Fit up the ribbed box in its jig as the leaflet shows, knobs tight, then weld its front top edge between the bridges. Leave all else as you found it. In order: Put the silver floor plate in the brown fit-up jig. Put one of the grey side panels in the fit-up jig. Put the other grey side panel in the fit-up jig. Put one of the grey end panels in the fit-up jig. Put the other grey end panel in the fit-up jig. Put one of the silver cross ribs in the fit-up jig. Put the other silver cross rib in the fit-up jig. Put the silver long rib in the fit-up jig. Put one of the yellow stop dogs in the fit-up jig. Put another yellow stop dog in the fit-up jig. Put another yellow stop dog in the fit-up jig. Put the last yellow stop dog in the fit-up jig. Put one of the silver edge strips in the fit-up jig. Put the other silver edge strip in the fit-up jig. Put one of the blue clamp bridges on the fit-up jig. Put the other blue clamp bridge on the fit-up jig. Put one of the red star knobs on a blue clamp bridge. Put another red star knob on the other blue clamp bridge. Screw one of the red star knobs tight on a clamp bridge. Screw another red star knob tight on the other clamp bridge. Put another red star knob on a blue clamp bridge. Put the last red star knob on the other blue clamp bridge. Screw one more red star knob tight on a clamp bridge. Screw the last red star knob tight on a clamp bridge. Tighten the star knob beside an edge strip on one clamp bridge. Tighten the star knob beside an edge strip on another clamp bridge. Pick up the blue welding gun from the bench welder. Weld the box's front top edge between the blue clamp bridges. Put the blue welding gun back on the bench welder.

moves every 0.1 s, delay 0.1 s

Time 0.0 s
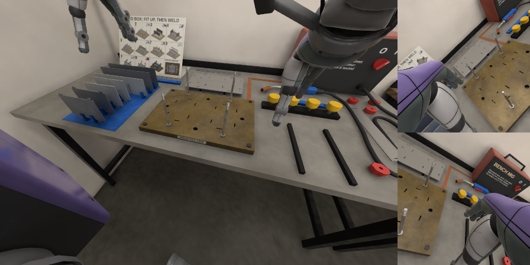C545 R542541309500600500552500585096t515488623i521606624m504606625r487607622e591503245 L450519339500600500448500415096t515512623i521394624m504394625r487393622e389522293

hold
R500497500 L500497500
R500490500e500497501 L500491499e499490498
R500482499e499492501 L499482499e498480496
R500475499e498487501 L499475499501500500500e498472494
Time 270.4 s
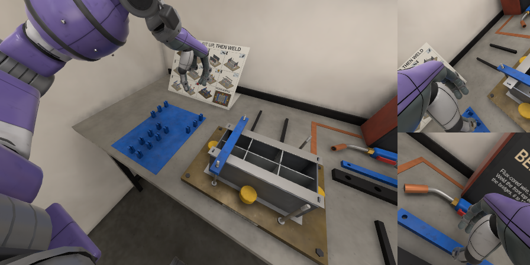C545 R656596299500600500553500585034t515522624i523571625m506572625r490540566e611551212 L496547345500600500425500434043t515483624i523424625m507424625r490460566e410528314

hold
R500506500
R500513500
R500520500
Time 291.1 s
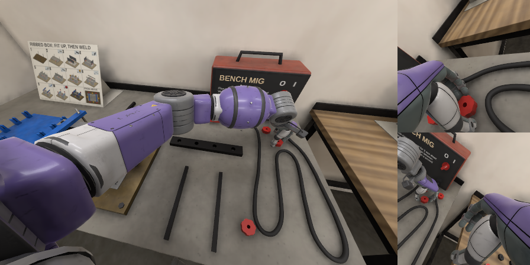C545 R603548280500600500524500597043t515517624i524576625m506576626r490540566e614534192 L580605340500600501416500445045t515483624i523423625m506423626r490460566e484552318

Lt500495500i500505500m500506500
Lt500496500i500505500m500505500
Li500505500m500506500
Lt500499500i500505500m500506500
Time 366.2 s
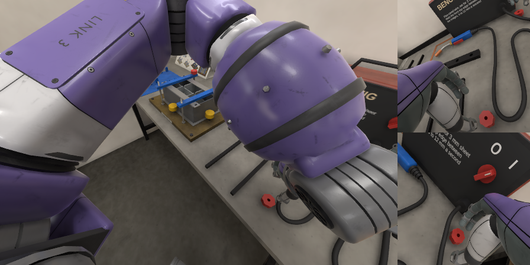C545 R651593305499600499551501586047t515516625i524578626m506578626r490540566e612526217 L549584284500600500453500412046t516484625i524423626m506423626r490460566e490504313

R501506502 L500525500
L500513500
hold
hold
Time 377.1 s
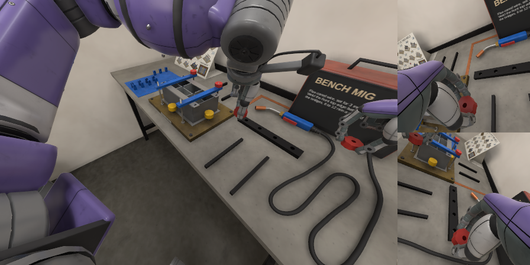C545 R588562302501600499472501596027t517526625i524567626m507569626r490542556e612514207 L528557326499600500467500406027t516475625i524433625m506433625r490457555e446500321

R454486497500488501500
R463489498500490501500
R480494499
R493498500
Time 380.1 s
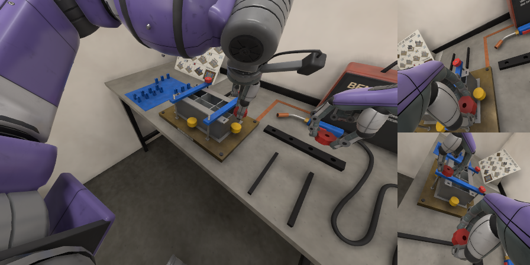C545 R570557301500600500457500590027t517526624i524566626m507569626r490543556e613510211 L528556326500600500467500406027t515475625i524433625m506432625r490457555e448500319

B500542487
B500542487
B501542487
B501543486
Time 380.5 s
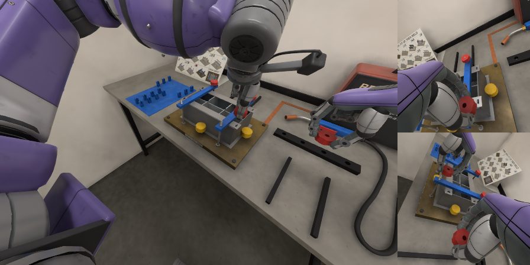C545 R570557301500600500457500590027t517526624i524566626m507569626r490543556e613510211 L528556326500600500467500406027t515475625i524433625m506432625r490457555e448500319

B501542486
B501543486
B501542487
B501542487
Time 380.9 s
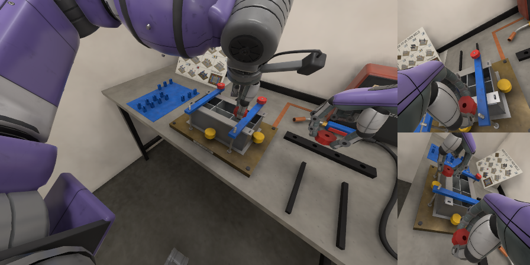C545 R570557301500600500457500590027t517526624i524566626m507569626r490543556e613510211 L528556326500600500467500406027t515475625i524433625m506432625r490457555e448500319

B501541487
B500541487
B500540487
B501539487
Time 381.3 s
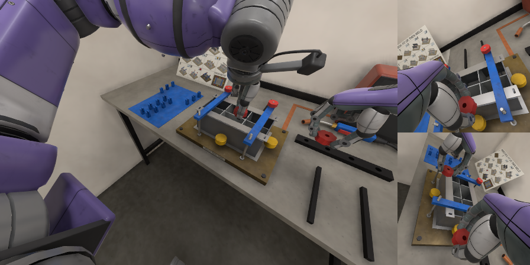C545 R570557301500600500457500590027t517526624i524566626m507569626r490543556e612510211 L528556326499600500467500406027t515475625i524433625m506432625r490457555e447500319

B501538488
B501537489
B500536489
R500500499 B500535489
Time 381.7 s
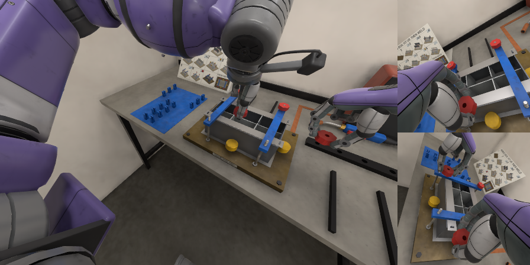C545 R570557301500600500457500590027t517526624i524566626m507569626r490543556e612510211 L528556326499600500467500406027t515475625i524433625m506432625r490457555e447500320

B500533489
B501531490
B501529491
B501528491
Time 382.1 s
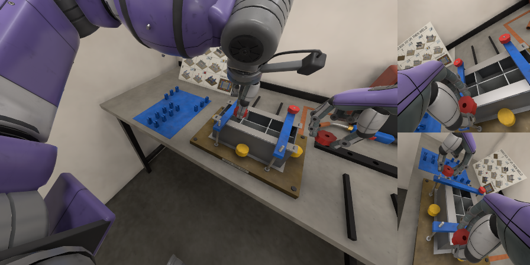C545 R570557301500600500457500590027t517526624i524566626m507569626r490543556e612510211 L528556326500600500467500406027t515475625i524433625m506432625r490457555e447500320

B500527491
B500524492
B500522493
B500520494
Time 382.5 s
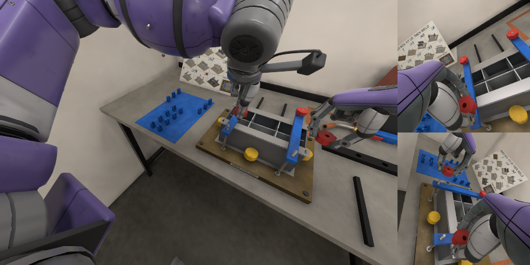C545 R570557301500600500457500590027t517526624i524566626m507569626r490543556e612510212 L528556326500600500467500406027t515475625i524433625m506432625r490457555e447500320

B500518495
B500516495
B500514496
B500511496
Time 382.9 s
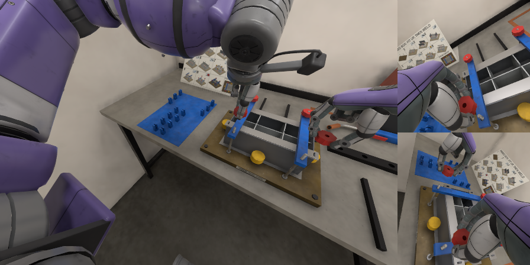C545 R570557301500600500457500590027t517526624i524566626m507569626r490543556e611510212 L528556326500600500467500406027t515475625i524433625m506432625r490457555e447500320

B501509497
B501507498
hold
hold
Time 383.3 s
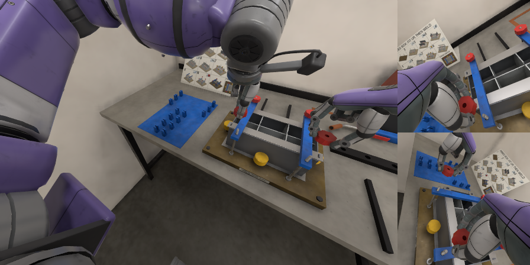C545 R570557301500600500457500590027t517526624i524566626m507569626r490543556e611510212 L528556326500600500467500406027t515475625i524433625m506432625r490457555e446500321

hold
R503509495 L504509496
R505518493500499500500 L506520494
R504525494 L505526495
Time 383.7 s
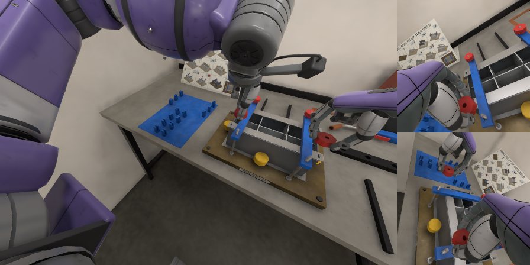C545 R570559300500600500456500590027t517526624i524566626m507569626r490543556e611511211 L529559325500600500467500406027t515475625i524433625m506432625r490457555e447501321

R502522498 L502522498
R500514499 L499514500
R500505500
hold
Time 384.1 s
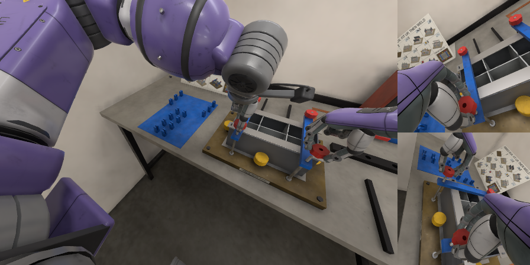C545 R571566299500600500456500590027t517526624i524566626m507569626r490543556e612515210 L529567324499600500467500406027t515475625i524433625m506432625r490457555e450505323

hold
hold
R499502501 L500501500499500499500
R498504501 L500503501
R498506501 L500504502499500499500
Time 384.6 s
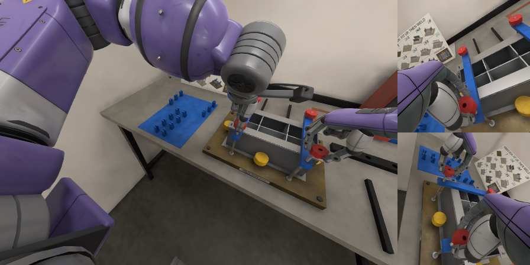C545 R571567299500600500456500590027t517526624i524566626m507569626r490543556e612515210 L529567324500600500467500406027t515475625i524433625m506432625r490457555e449505323

R498506501 L500504502499500499500
R499505500 L500505501t500481495i498510498m501508498
R500505500 L500506500
R500506500 L500506500
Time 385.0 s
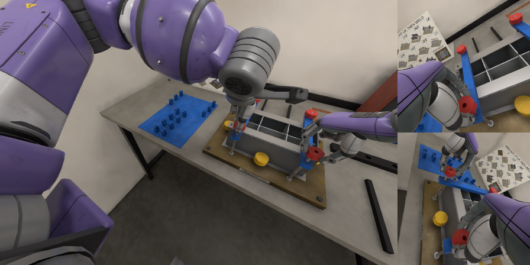C545 R570569299500600500456500590027t517526624i524566626m507569626r490543556e612516211 L529569325501600499467499406028t514475624i524433626m506432626r490457555e449506323

R500506500 L500506500
R500506500t502518495m499489496 L500506500e501499500
R500506500 L500506500
R500506500 L500505500
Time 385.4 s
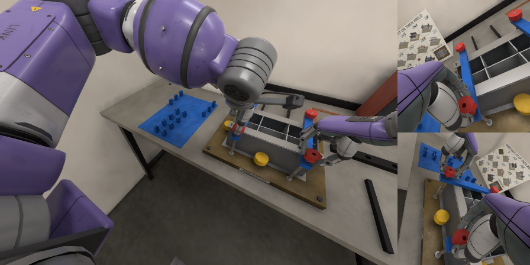C545 R570572299500600500456500590027t518526624i524566626m507568626r490543556e612517211 L529571325501600499467499406028t513475624i524433626m507431626r490457555e449508324

R500505500 L500505499t503481495i498511497
R500503500
R500500500 L500500500
Rt500518495
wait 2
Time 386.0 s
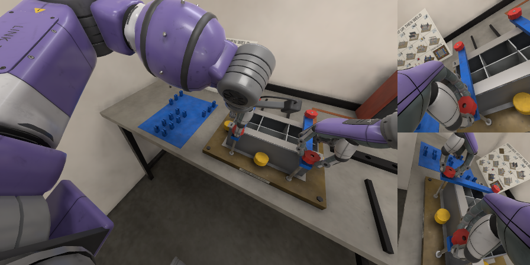C545 R570573299500600500456500590026t518525624i524566626m506568626r490543556e612518211 L529573325501600499466499406028t513475624i524433626m507432626r490457555e450508324

Lt504481495m500509497
hold
Rt499518495
R500500500500511500500 L500500500499511500500
R500500500500527500500 L500500500499527500500
R499501500500539500500e499499504 L500500500500539500500
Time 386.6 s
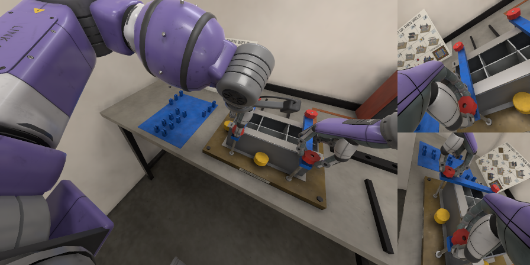C545 R570573299500600500460500592027t518525624i524566626m506568626r490543556e612518211 L529573325501600499462499408028t515475625i524433626m507432626r490457555e448508324

R500501501500544500500e499509513 L500500499500544499500e465510496
R500500501500548501500 L500500499499548500500e470503494
R501500501500548500500 L499500499499548500500
R501500501500545500500 L499500499500545499500
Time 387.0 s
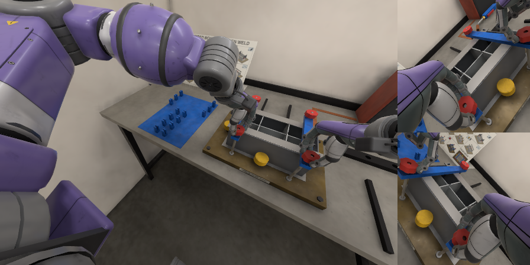C545 R570573300499600500519501598027t516525624i524566625m506568626r490543556e612518215 L529573325500600498416498446028t515475625i524433626m507432626r490457555e435512323

R501500500500544500500 L500500499500543499500
R500500500500544500500e482489540 L500500499499543499500e502526505
R500500500499545500500 L500500499499544500500
R500501500499547500500e475487540 L499500500499548500500e521530509
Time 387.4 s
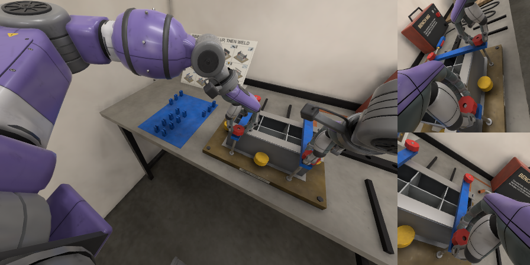C545 R570573300499600500574500567027t517525624i524566625m507568626r490543556e606516230 L529573325499600498400499505028t515475625i524433626m507432626r490457555e432518323

R500501500499551500500e467474539 L499500500500553500500
R501501500499555499500e461465536 L499500500500556500500
R501500499499558499500e460470532 L499500500501558500500
R500500499500552500500e467480524 L499500500500551500500
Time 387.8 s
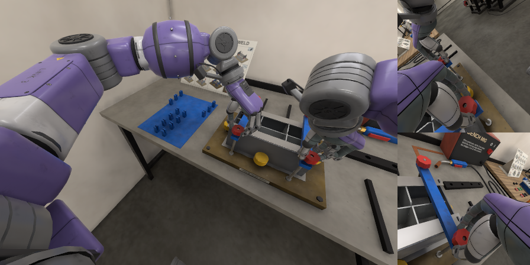C545 R571573300499600500600501501027t516525624i524566625m506568626r490543556e594506246 L529573325498600498429500571028t516475625i524433626m507432626r490457555e445527327

R500500499500531500500 L499500500500531500500
hold
hold
Rt501516496i499492498m500491497 L499500500501499501500t502483495i498510497
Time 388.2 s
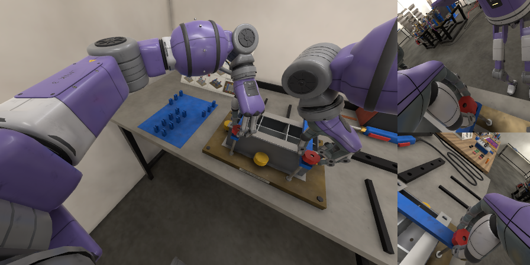C545 R571573300500600500589500454027t517525624i524566625m506568626r490543556e585501252 L529573325499600499470501596028t516475625i524433626m507432626r490457555e457528327

R499500500500494500500t500507499i499496499m500496499 L499500500501495500500t501492499i499504499m500504499
R499500500500475500500t500499500i500501500m499500500 L499500500501476500500t500501500i500499500m500499500
R498500500500455500500m500501500e515490479 L498500500501455500500e456497498
R498500500500444500500t499499500i500502500m500502500 L498500500501443500500t501501500i500498500m500498500
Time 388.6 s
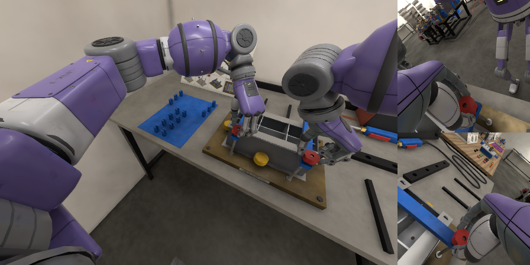C545 R571573300500600500594500467028t517524625i524566626m506569626r490543556e586500251 L529573324498600500458500591029t515476625i524432626m507431626r490457555e454528327

R498500500500442500500t499498500i500502500m500502500e526493464 L499500500501441499500t501502500i500498500m500498500e449489491
R498500499500447501500t499496500i500503500m500504500 L500500500501446498500t500504500i500497500m500497500
R499500499501451501500t499494499i500507499m500506499r500498504e531513460 L500500500500450498500t500505500i499493500m500495499r500502504
R500500499501454500500t499497500i500505500r500499505 L500500500500453498500i499495499m499496499r500503506
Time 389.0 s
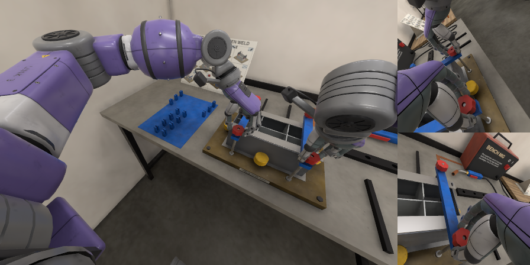C545 R570574300500600499590501544034t517522625i524570626m506572626r490543556e596498238 L529573325498600500406498535035t516478625i525429626m507427626r490457555e435525325

R501500499501455500500t499499500m500502500r500499506 L500500499500455499500i499497499m499499499r500503507
R500499499500456500500m500499500r500499506 L500499498501456499500t499500500i500500499r500501506
R500500499500454501500e516513463 L501499499501454499500i500501500r500500505
R501500499500453501500t499500500r500499503 L501500500501452499500
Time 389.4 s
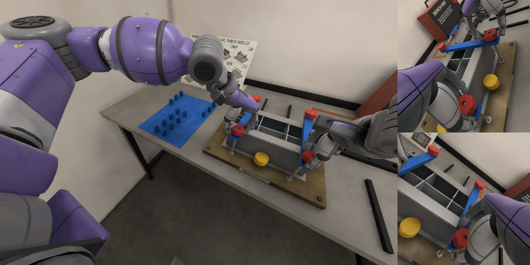C545 R570573299500600499544500590042t516519624i524575626m506576625r490541562e606505221 L528573324499600500405499470043t516482625i523424625m506424625r490460563e431520323

R502500499500454501500 L501500500500453499500
R502500500500456501500r500500501 L501500499500455500500
R502499501501460501500 L501500500500459500500e540490504
R502499502501461501500e506525501 L500500500501459501500
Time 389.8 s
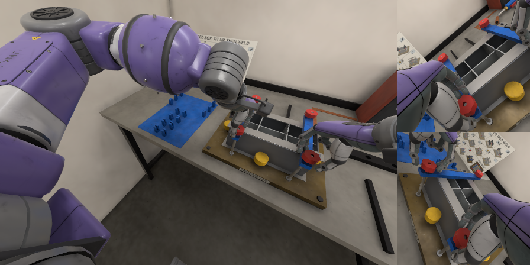C545 R570573299501600499480501598041t515519624i524575626m506575625r490540565e610509211 L529573324501600500443501418041t515481625i523425625m506425625r490460566e441517325

R502500501500459501500e506537510 L500500500501458501500
R502502500499456501500 L501501499500457501500
R501500500500451500500 L501501499499452501500e548482492
R500500501501446500500 L500502499499446501500e550467484
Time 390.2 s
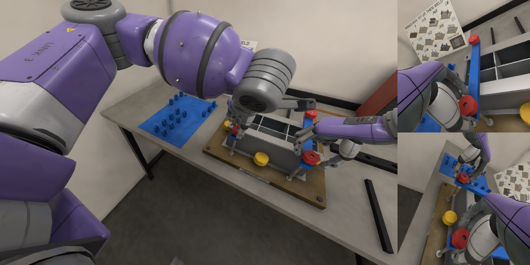C545 R571573299500600499429500570041t515519624i524575626m506575625r490541566e612521214 L529573325501600501499501400041t515481625i523425625m506425625r490460566e458515326

R500500501500442500500 L500499500500442501500e551459476
R500500501500443500500 L500499500500444501500e543468476
R499500501500462500500 L500499500500462500500
R499500500500483499500 L500500499500483500500
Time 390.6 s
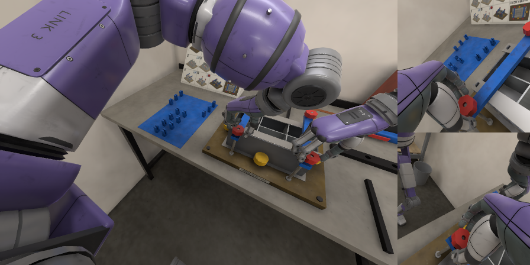C545 R571573299499600500400499500041t515519624i524575626m506575625r490541566e607526231 L529573324500600501569501428041t515481625i523425625m506425625r490460566e477501318

hold
hold
hold
hold
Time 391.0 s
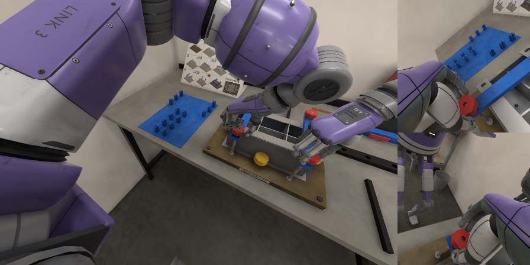C545 R571573299500600501401500485041t515519624i524575626m506575625r490541566e606526235 L529573324500600501579501439041t515481625i523425625m506425625r490460566e480501317

R501500501 L500500501
R501501501
hold
hold
hold
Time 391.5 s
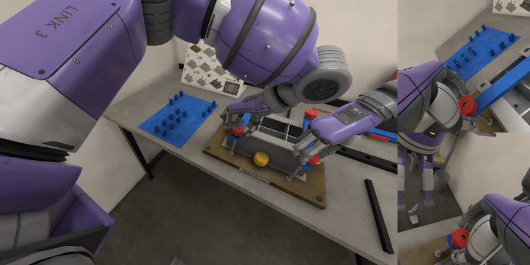C545 R571573300500600500401500486041t515519624i524575626m506575625r490541566e605526235 L529573324500600501579501439041t515481625i523425625m506425625r490460566e480501317

R500500500500501500500t500505500i500494500m500495500 L500500500500501500500t500494500i500505500m500505500
hold
R500500500500502500500t500505500i500494500m500495500 L500500500500502500500t500494500i500505500m500505500e500496498
R500500500500506500500t500505500i500493500m500495500 L500500500500506500500t500500499i500505500m500505500
R501500500500524500500t500499500i500498500m500495500 L500500500500524500500i500505500m500505500
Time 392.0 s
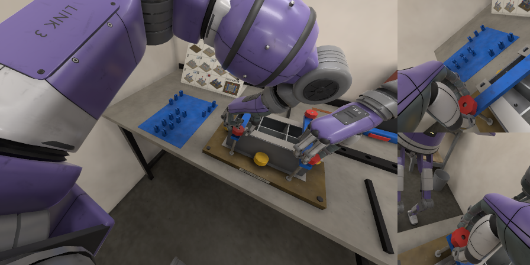C545 R571573300500600500401500487032t515523625i524570626m506570625r490541566e606526235 L529573324500600501578501437033t515477625i523430625m506429625r490460566e480500316

R501500499500544500500t500499500m500498500 L499500501500544500500i501500500m500502500
R501500499500555500500t501507499i499494499m500498499 L500500500500555500500t500491498i500501499m500501499e463490506
R501499499500559500500t502515497i498491498m500494498r500500497 L500500499500557500500t501485497i499505498m500503498r500500497
R501499500501555501500t502519495i498489497m499491496 L500500499500553500500t501481496i499509498m500507497
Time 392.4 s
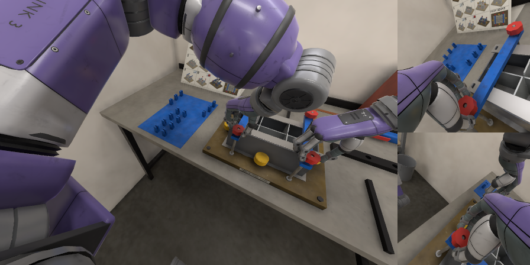C545 R571573299501600499407501538031t515523625i524568626m506570626r490541566e611525222 L529573325500600501536501407031t515478624i524431625m506432625r490460566e471498318

R501499500501549501500t502516495m499490496r500500497e503478473 L500500500499548500500i499509498m500508497r500500497e451516511
R501499500501546500500t501515496i498489497r500500497 L501500500499545500500t500485497r500500497
R501499500500544500500 L500500501500543499500
R501499499500543500500m500491497r500500497 L500500500500543499500t501485496r500500497
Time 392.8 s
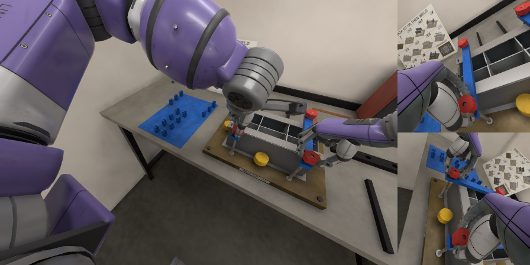C545 R571574299501600499456501590027t515526624i524567626m506569625r490541562e613517211 L529573324500600500466500406028t515474624i524431625m506432625r490460562e452502322

R501499499500543500500r500500497e498497510 L500500500500543500500e462509497
R501499500501545499500 L500500500499545501500r500499497
R501499499501546499500r500501497 L500501499499545501500
R501498499500544499500e489489532 L500501499499543500500
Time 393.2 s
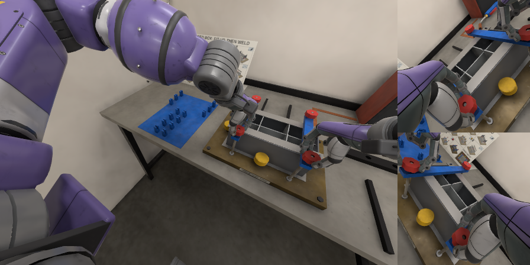C545 R571574299499600499516501599027t515526624i524568626m506569625r490541558e611515214 L529573324499600500418500443028t515474624i524431625m506432625r490460559e436506321

R501499499500540499500 L500500499500540499500r500499498
R501499499500540499500r499501499 L500500499500539499500e498525506
R500498499499543499500 L501500499500542500500e504537510
R500498499499544500500 L500500499500544500500e513538512
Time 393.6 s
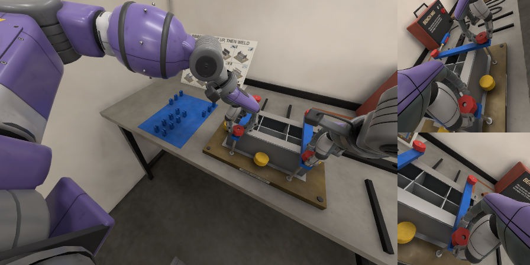C545 R571574299500600500569500573027t515525624i524567626m506569625r490542556e606512228 L529573325500600500400500498028t515474624i524431625m506432625r490458556e432513322

R500499499499548500500e474491539 L500500499500549500500
R500499499499553500500e465477538 L500500499500554500500
R500499499499558499500e459469536 L500500499500559500500
R500498499500557499500t499516496r500501500e463479530 L500500499500558500500
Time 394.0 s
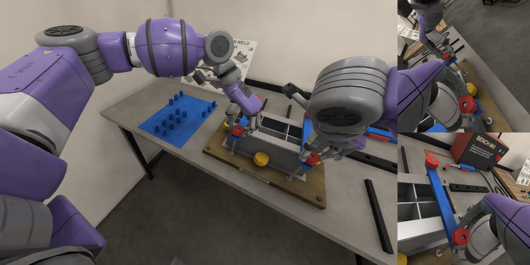C545 R571574300499600500599501512027t516525624i524567626m506569625r489542556e596507243 L529573325500600500422500562028t515475624i524432625m506432625r490458556e441524326

R500498499500543499500e474488520 L500500499500544500500
R499498499500521499500 L500500499500521500500
hold
hold
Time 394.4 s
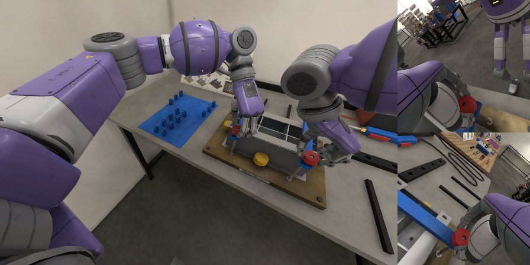C545 R571574300500600500589500454027t514525624i524567626m506569625r489543556e585501252 L529573324500600499471501596028t515475624i524432625m506432625r490458556e456527327

R500500499500500500500 L499500499501500501500
hold
R499499499
hold
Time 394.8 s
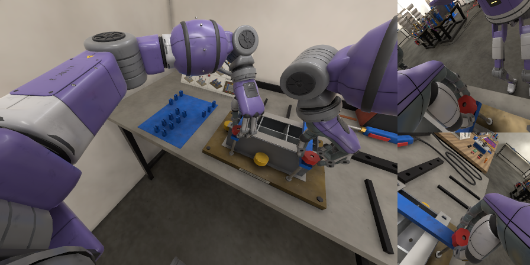C545 R571574300500600500588500453027t514525624i524566626m506569625r489543556e585501252 L529574325500600500471500596028t515475624i524432625m506432625r490458556e457526327

hold
R499499499500498500500t501509498i499495499m500495499 L499500500500499500500t501491498i499505499m500504499r500499500
R499498498500493501500t500501500i500499500m500499500 L499500500500495500500t500499500i500501500m500501500r500499500
R499498498500474501500t500499500i500501500m500501500 L499500500501476500500t500501500i500499500m500499500r500501500
R499498499500454501500t499499500i500501500m500502500e516490478 L498500500501455500500t500502500i500498500m500498500r500501500e456495498
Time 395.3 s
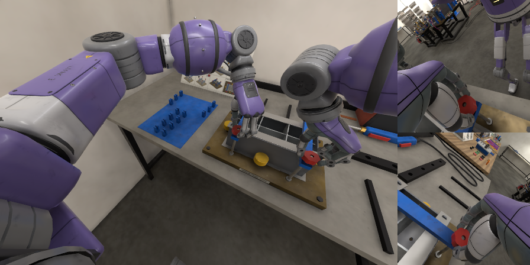C545 R571573300500600500591500459030t515524625i524568626m506569626r489543556e585501252 L529574325499600500465500594029t514476624i524431625m506432625r490457556e456526327

R498499499500443500500t498499500i500502500m500503500 L498500500501444499500t501502500i500498500m500498500
R498499499501441500500t499498500i500502500m500503500 L499499500501442498500t501503500i500498500m500498500
R498500499500447501500t500495500i499507499m500505500r500499503 L500499500500448498500t500503500i500497500m500497500
R499500500500452501500t501496500m500503500r500499505e530512461 L500499500500452498500m500498499e474475491
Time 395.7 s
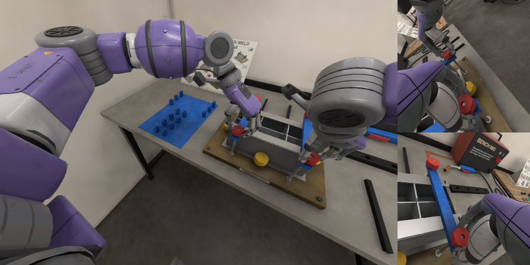C545 R571573299500600500594500534035t514522625i524571626m506572626r489543556e593498241 L529574325499600501410499543035t515478624i525428625m506428625r490458556e439524326

R500500500501456500500t501498500r500499505 L499499499500456499500
R500500499501457500500i500500499r501499505 L499499499501457499500t500501500m500499500r500501504
R500499499501458501500i500499500r501499505 L500499498500458499500i499499500r500501505
R500500499500456501500r500499504e517513462 L501500499500457499500t500501500r500502506e508498503
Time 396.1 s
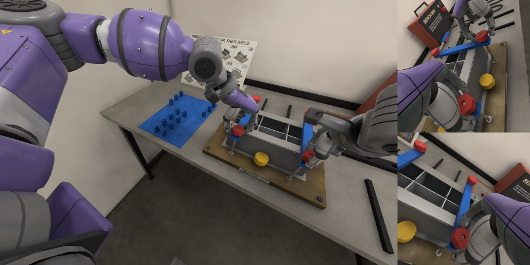C545 R570573299500600499557500582042t515519625i523576625m506575626r490542562e604503226 L528573325499600502401500483039t515480624i525426625m506426625r490459558e431515322

R501500499500454501500r500499503 L501499500500455499500r500501505
R501500500501455501500i500499500m500500499 L501499500501454499500r500500504
R501500500501456501500 L501499500501455500500m501500500r500499503e536490505
R501499500501458501500 L501500500501458500500
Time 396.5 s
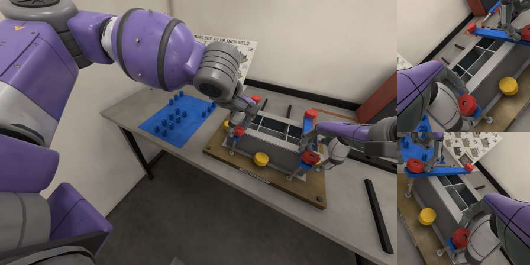C545 R570573299500600499496501600041t515519625i523575625m506575625r490540566e610508213 L529573324500600501431501428040t514481624i524425625m506426625r490460564e437514324

R501499501500459501500e506520498 L501500500500459500500e541490502
R501499502500458501500e506530506 L500501500500457500500r500500501
R501500501501457501500e505537513 L501500500500456500500
R501501500501454501500 L501501500500454501500
